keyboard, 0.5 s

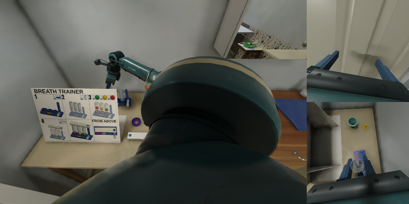R -278 455 580, -47 88 7, -10 -13 99, 31. L -460 25 -377, -98 7 17, 17 0 99, 110. Base. Head -65 46. Camera 634, 0 72 70, 100 0 0

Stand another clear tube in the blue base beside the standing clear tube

R> d8 f63 w21 i1 e1 l2 x31
